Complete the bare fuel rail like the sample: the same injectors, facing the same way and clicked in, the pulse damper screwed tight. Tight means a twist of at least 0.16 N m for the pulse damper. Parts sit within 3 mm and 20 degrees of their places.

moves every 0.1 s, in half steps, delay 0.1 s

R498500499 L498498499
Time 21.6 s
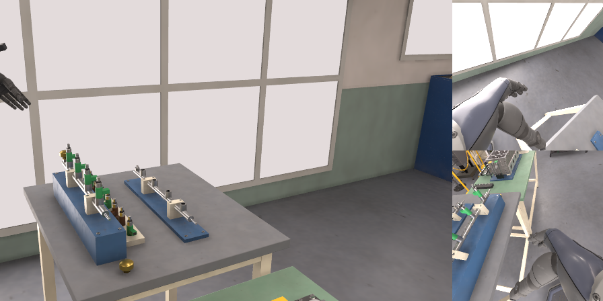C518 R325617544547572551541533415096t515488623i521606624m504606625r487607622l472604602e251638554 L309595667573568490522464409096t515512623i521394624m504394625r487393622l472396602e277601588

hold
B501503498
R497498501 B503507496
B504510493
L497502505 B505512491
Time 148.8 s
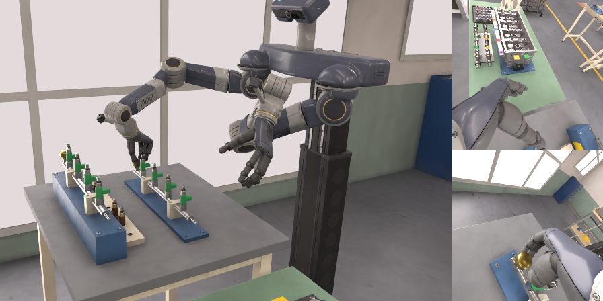C518 R422640638500600501546499589022t504529622i525568625m506565624r490543556l478542551e450562670 L505595515427568491456464582096t515512623i521394624m504394625r487393622l472396602e516601600

R494496503497498501500t500498500i500501500m500502500
R496496503497494501500t500497500i500502500m500503500
R497498501499478502500t501497500i500504500m500504500
R500498500500458500500t506490501i500509500m500510500r500499502l500499501
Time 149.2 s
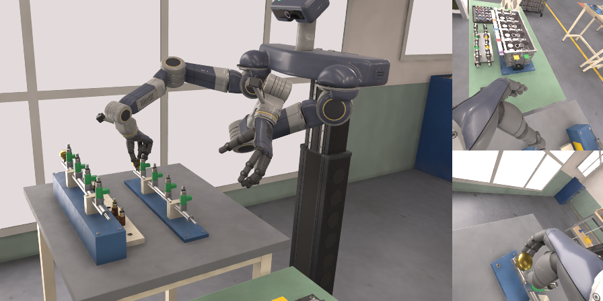C518 R420640638500600501539499592030t503525622i525570625m505570625r490543556l478542551e450561671 L505595515427568491456464582096t515512623i521394624m504394625r487393622l472396602e516601600

R503496499498434499500t510489501i499507500m501511500r500498506l501498505
R504494500498410499500t510492501m501506500r500499504l500498504e507460522
R504492500500398500500t506498501i499501500r500498506l501499506
R503492499500396500500t503501501r500499505e514454539
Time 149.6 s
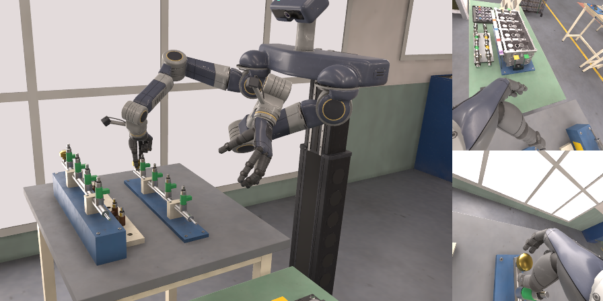C518 R420639638500600500486500599048t512515624i524577625m506579625r490542561l478540555e451556674 L505595515427568491456464582096t515512623i521394624m504394625r487393622l472396602e516601600

R504494502500396500500l501500504e515470557
R504494500501396498500t501501500e516512591
R504486500502422505500r500500501e515530584
R504476502502458514500e513514549
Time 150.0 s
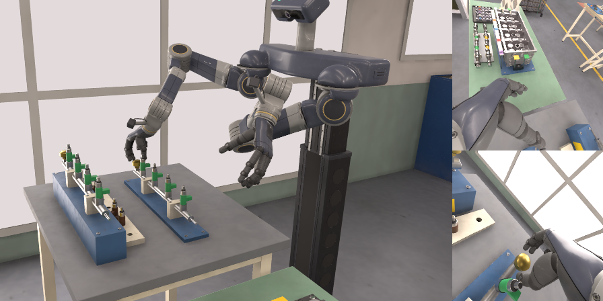C518 R421638638500600501420499560046t514516624i524577625m506578625r490541565l479539559e454551688 L505595515427568491456464582096t515512623i521394624m504394625r487393622l472396602e516601600

R508464502502474522500e511506535
R516454504502474526500e515508537
R526454507500472530500e519512546
R531458509499470533500e522514552
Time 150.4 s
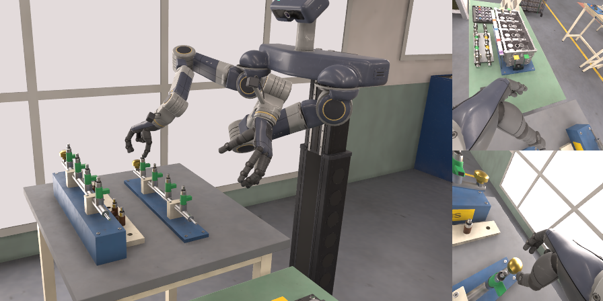C518 R422629639482598501410483539046t515517624i524577625m506578625r490541566l479539559e458553699 L505595515427568491456464582096t515512623i521394624m504394625r487393622l472396602e516601600

R539458511496468534500e529516558
R545458512496468534500e531502552
R542462510496472529500
R535468507497478523500
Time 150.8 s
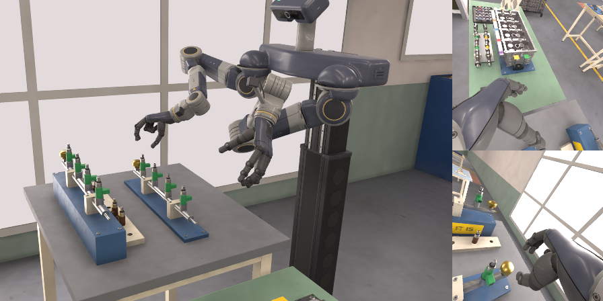C518 R430619641457590490410458515046t515517624i524577625m506578625r490541566l479539559e466554713 L505595515427568491456464582096t515512623i521394624m504394625r487393622l472396602e516601600

R523480503497486514500
hold
hold
hold
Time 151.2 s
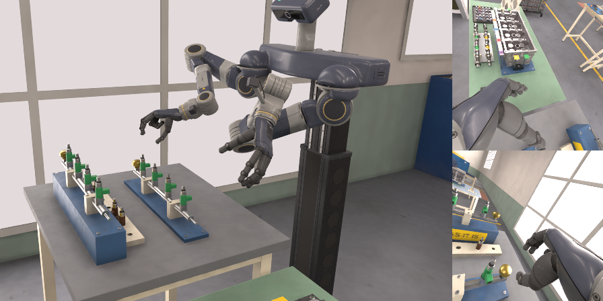C518 R433616642452587487412453510046t515517624i524577625m506578625r490541566l479539559e468553716 L505595515427568491456464582096t515512623i521394624m504394625r487393622l472396602e516601600

hold
hold
hold
hold
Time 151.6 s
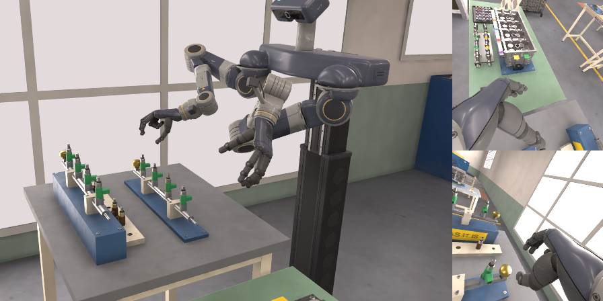C518 R433616642452587487412453510046t515517624i524577625m506578625r490541566l479539559e468553715 L505595515427568491456464582096t515512623i521394624m504394625r487393622l472396602e516601600

hold
hold
hold
hold
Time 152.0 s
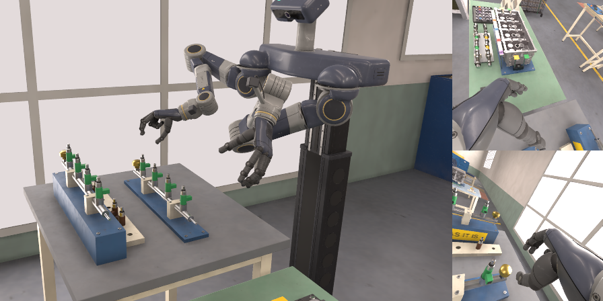C518 R433616642452587487412453510046t515517624i524577625m506578625r490541566l479539559e468553715 L505595515427568491456464582096t515512623i521394624m504394625r487393622l472396602e516601600

done
